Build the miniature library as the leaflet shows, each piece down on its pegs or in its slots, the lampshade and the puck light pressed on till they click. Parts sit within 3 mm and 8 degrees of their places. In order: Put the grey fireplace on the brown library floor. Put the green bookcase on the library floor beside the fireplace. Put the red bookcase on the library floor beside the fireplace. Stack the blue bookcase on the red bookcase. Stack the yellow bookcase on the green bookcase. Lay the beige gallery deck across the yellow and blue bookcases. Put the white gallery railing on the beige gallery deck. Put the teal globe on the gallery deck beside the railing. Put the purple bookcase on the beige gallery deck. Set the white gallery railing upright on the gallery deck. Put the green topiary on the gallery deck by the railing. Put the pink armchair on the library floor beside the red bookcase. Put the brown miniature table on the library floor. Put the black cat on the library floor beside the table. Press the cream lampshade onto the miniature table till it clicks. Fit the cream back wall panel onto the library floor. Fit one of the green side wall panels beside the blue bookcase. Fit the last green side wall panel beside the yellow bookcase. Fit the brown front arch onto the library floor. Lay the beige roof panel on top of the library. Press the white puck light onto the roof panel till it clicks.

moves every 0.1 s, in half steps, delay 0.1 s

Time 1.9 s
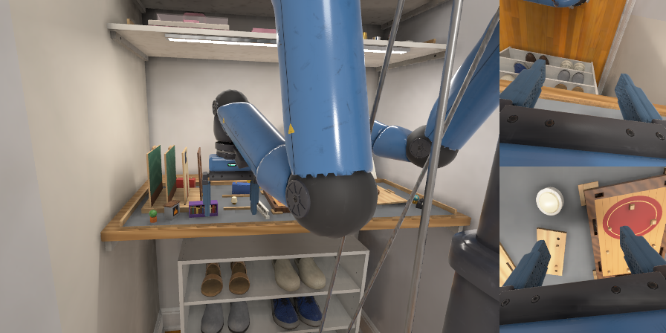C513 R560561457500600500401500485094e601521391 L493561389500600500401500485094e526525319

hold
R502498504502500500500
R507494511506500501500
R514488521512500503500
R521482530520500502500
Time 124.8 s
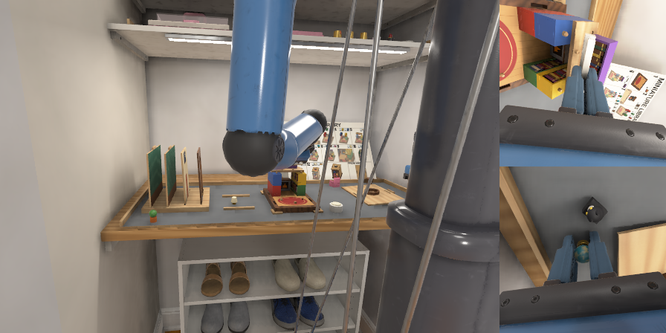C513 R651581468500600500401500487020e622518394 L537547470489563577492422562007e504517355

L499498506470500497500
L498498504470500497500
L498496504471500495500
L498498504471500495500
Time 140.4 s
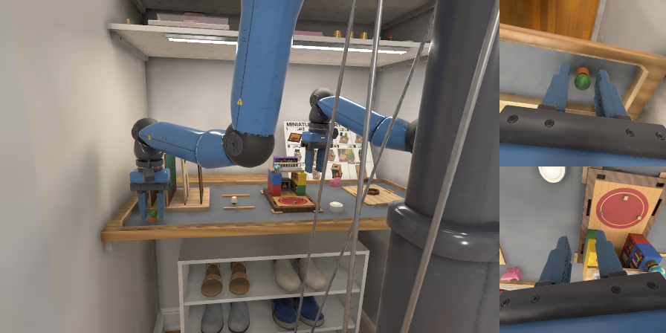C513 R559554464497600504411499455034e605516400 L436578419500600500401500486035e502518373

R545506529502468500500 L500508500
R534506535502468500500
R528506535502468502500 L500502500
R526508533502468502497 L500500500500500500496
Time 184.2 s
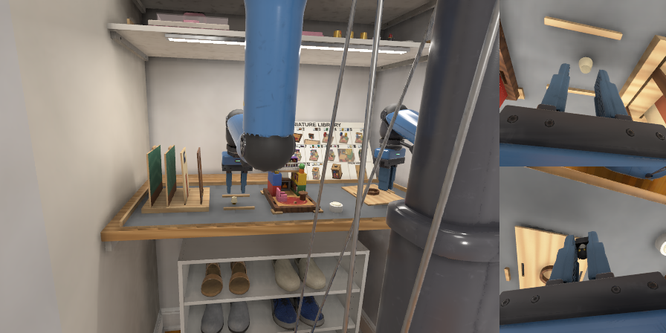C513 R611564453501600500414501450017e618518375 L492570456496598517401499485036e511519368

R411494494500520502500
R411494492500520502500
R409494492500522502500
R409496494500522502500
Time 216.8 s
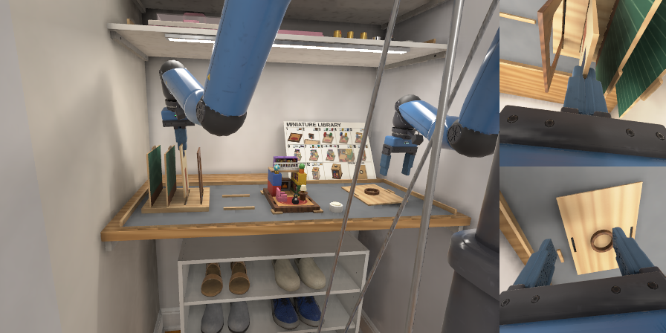C513 R630557472499600508401500485076e624513389 L448536463502597526401505486004e488504384

L499494524500500502500
L498498540500500504500
L496500555499500506500
L493500561499500506500
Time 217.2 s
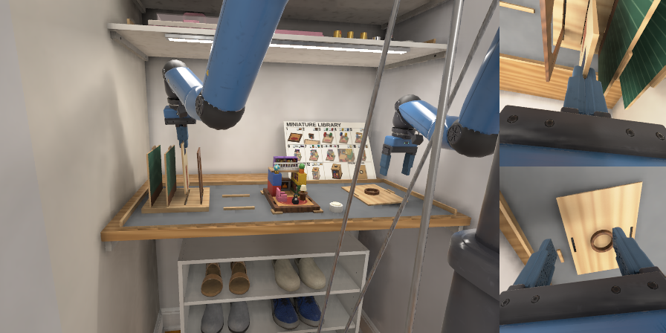C513 R630557472499600508401500485076e624513389 L447536470500597525401504486004e487502388

L495500563500502504500
L495500563500502504500
L497498563500504504500
L499496563502506502500
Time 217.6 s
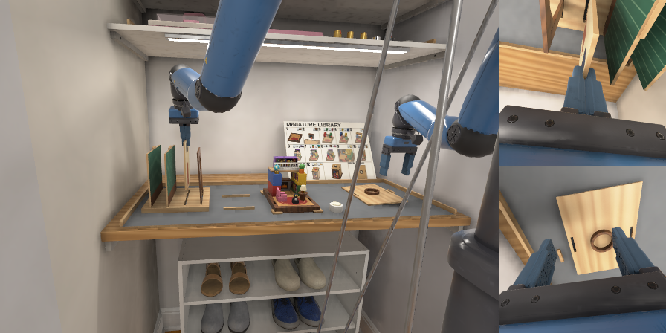C513 R630557473499600508401500485076e624513389 L446536484497597525401500488004e485493398

L500496558502506500500
L504496554500508500500
L518498540500514500500
L534498520502522500500
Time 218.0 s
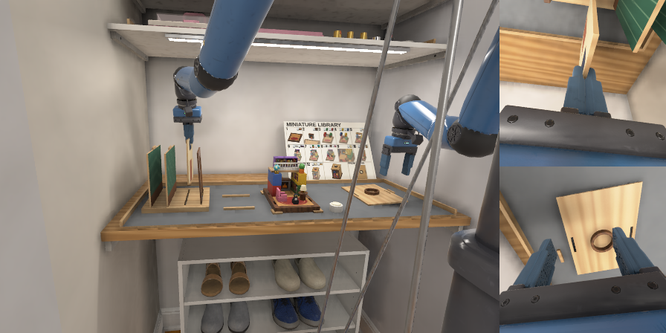C513 R630557472499600508401500485076e624513389 L446536497498597525400500494004e482481409

L543498507502528500500
L547498503500528500500
L546498501500528500500
L547498503500528500500
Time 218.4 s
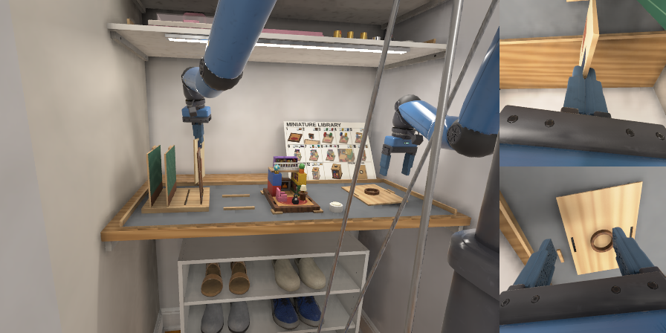C513 R630557472499600508401500485076e624513389 L456536499503597525401500514004e485480411

L547500503500528498500
L547500503500528498500
L549500503500528500500
L546498501500528500500
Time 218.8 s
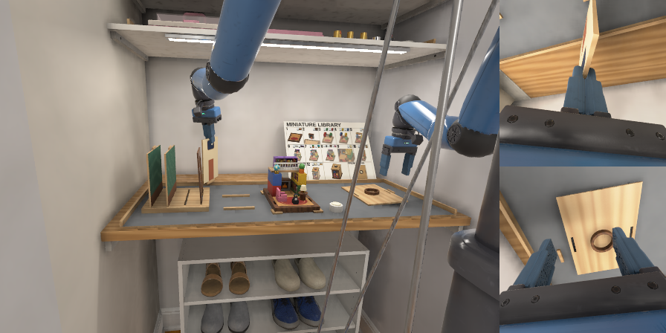C513 R630557473499600508401500485076e624513389 L467536500510597524407500536004e489482411

L546498499500528500500
L544498497500528500500
L544500497500528500500
L546500495500528498500
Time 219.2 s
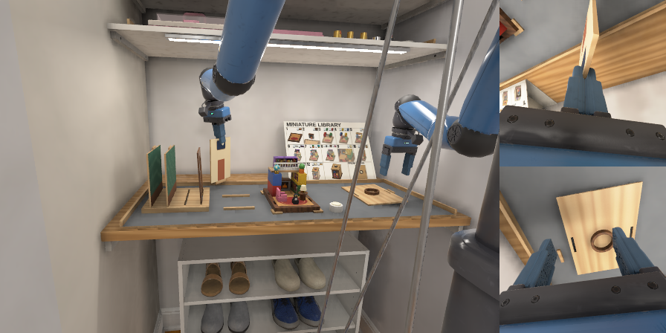C513 R630557472499600508401500485076e624513389 L477536500514597521417500555004e492483411

L544500495500528498500
L544500495500528500500
L546498495500528500500
L546498495500528500500
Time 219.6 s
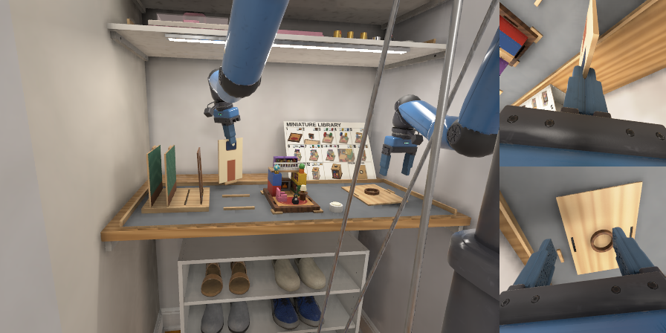C513 R630557472499600508401500485076e624513389 L487536499519597517431501572004e496484411

L546500497500528500500
L544500495500528500500
L544498495500528500500
L546498495500528500500
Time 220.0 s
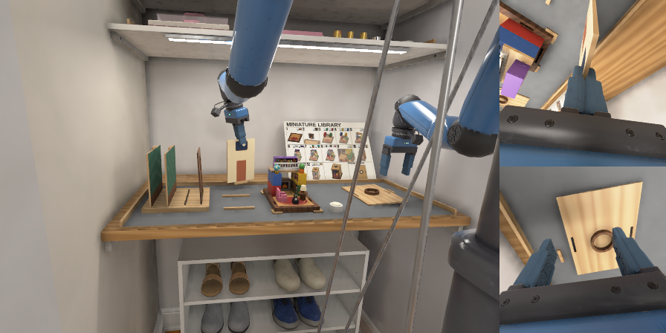C513 R630557472499600508401500485076e624513389 L497536498522597513448500586004e500484412

L546500495500528500500
L548500495500526498500
L554498494500522498500
L560496493500516500500
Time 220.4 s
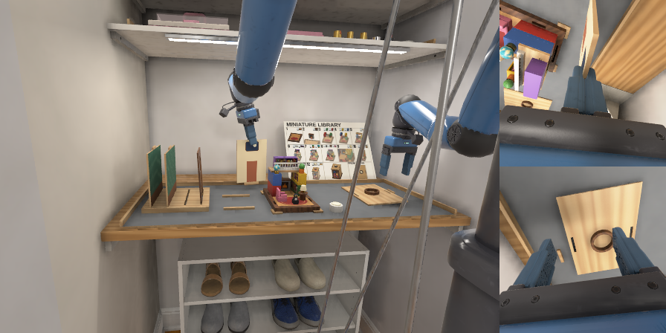C513 R630557472499600508401500485076e624513389 L508536497525597508467501594004e504484413

L563498491500514500500
L565502491500512500500
L567502491500512500500
L565500491500512498500
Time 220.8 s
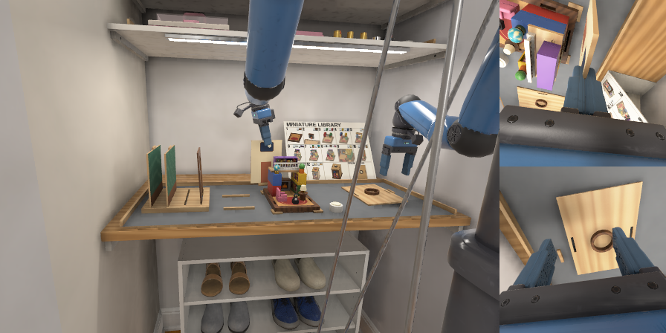C513 R630557472499600508401500485076e624513389 L522536495525597505477501597004e510486413

L556498494500512498500
L546498495500510500500
L532498497500506500500
L520498498500504500500
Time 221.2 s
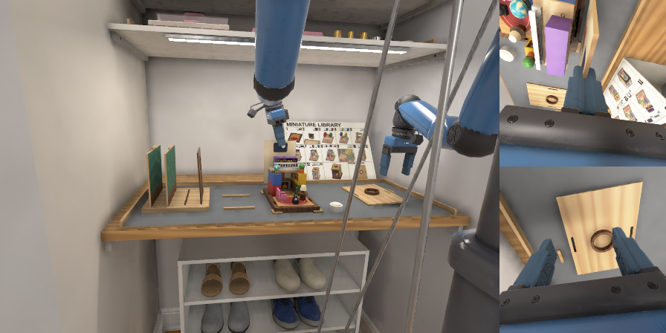C513 R630557472499600508401500485076e624513389 L534536494526597503485501599004e516486413

L510498499
hold
hold
L500500496
L501500492502500500500
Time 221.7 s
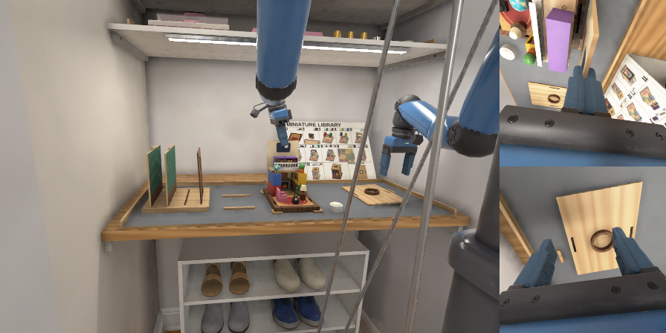C513 R630557472499600508401500485076e624513389 L535536494526597503487501599004e517486413

L503500488
L502500484
L502500484
L502500486
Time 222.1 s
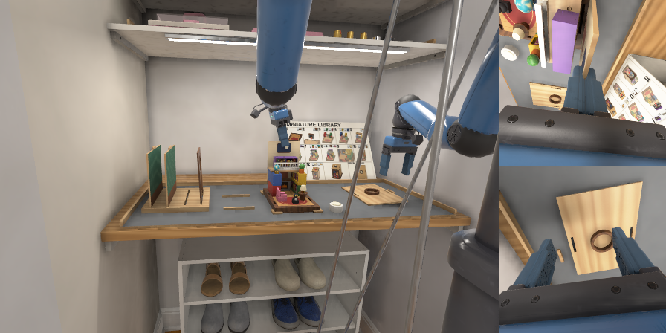C513 R630557472499600508401500485076e624513389 L536536492526596504486500599004e517489410

L501500490502500500500
L499500494
L500500496
hold
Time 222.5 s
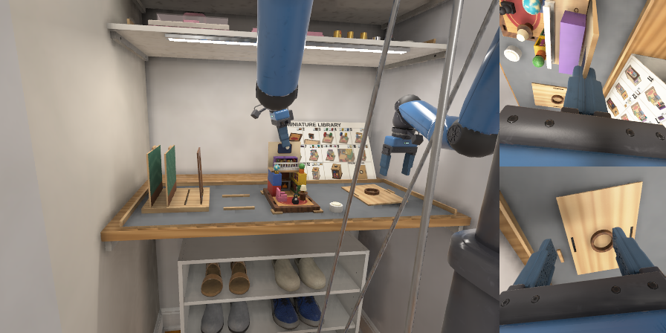C513 R630557472499600508401500485076e624513389 L536537489526596505487499599004e517491407

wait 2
L500500500
L500502500
hold
L500502498
